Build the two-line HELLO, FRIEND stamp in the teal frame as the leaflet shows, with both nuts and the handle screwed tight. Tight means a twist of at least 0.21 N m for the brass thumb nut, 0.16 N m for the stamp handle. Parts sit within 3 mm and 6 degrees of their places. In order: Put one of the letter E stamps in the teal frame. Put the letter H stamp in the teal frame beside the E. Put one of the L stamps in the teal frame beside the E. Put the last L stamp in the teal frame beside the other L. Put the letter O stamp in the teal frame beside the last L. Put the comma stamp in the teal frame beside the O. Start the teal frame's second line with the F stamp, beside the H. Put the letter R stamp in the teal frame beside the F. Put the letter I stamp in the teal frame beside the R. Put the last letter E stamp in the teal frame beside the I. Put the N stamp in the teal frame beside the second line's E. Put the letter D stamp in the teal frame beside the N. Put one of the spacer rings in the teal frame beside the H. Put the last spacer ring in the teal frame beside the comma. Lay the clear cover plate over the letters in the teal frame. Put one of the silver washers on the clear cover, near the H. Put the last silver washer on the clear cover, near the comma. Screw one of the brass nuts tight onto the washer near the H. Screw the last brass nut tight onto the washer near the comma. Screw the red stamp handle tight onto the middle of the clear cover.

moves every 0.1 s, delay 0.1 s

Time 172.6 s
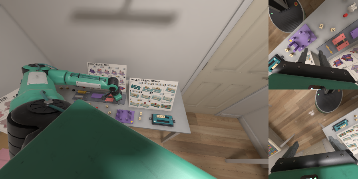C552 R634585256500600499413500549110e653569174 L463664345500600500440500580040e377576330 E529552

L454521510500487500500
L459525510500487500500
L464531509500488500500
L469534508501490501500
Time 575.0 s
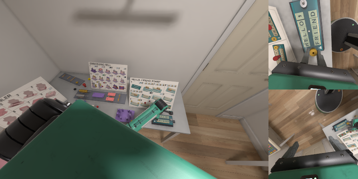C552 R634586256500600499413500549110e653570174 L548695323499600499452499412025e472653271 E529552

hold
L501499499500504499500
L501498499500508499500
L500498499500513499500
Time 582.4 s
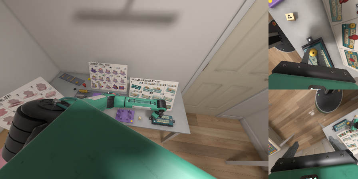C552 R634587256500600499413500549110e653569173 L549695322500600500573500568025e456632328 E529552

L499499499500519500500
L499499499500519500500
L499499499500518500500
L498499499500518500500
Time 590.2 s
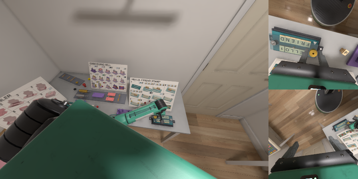C552 R634586256500600499413500549110e652569174 L548695323500600499400500502035e461652291 E529552

L498499500500490500500
hold
hold
hold
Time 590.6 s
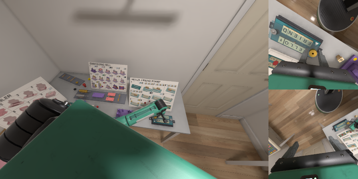C552 R634587256500600499413500549110e652570174 L548695322500600499402499481035e462652288 E529552

hold
L500499500
L500498501500500500465
hold
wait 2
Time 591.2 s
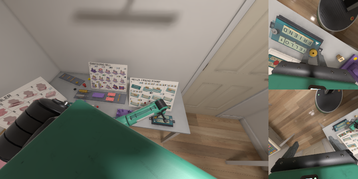C552 R634587256500600499413500549110e652569174 L548695323499600499402499481026e462652289 E529552

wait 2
L499500499500511500500
L499500500500523500500
L498500500500536500500
L498500500500546500500
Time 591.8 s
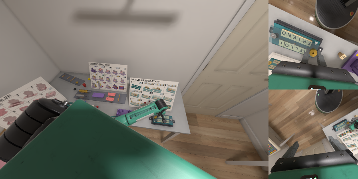C552 R634587256500600499413500549110e653569174 L548695323499600499400499497026e461651292 E529552

L498500500500551500500
L498499500500552500500
L498499500500552500500
L498499501500552500500
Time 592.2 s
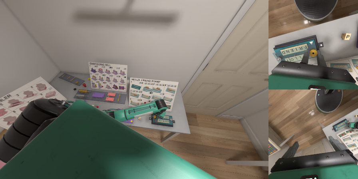C552 R634587256500600499413500549110e652569174 L548695323499600500422499563026e457647304 E529552

L499499501500552500500
L499499501499550500500e498482531
L499499500499541500500
L498499500500530500500
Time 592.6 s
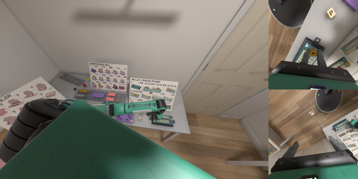C552 R634587256500600499413500549110e653569173 L548695323499600500494500600026e455639319 E529552

L498499500500517500500
hold
hold
hold
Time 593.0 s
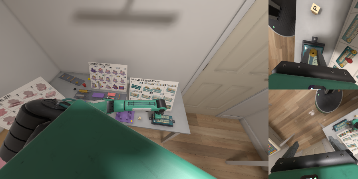C552 R634587256500600499413500549110e652569173 L548695322499600500515500599026e455638321 E529552

hold
hold
L499499500500511500500
L499499500500523499500
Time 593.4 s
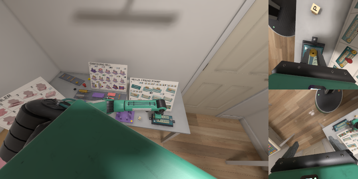C552 R634587256500600499413500549110e652569173 L548695322499600500516500599025e455637322 E529552

L499499500500537499500
L499499500500548500500
L499499500500553500500
L499499500500554499500
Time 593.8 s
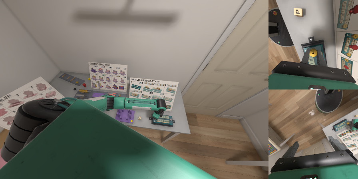C552 R634587256500600499413500549110e653569173 L548695322499600500560500580025e455633327 E529552

L499499499500555500500
L499499499500555500500
L499499499500554499500
L499499499500554499500
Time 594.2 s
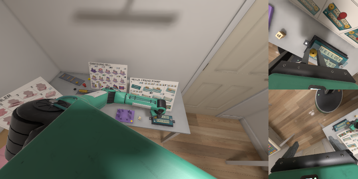C552 R634587256500600499413500549110e652569173 L548695322500600500600500503025e458623337 E529552

L499499499500554500500
L499499499500554500500
L499499500499553500500
L498499501499552500500
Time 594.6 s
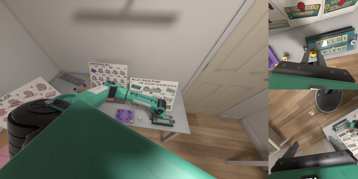C552 R634587256500600499413500549110e652569173 L548695322500600500579500438025e460617341 E529552

L498499501500543500500
L498499500500531500500
L499499500500517500500
hold
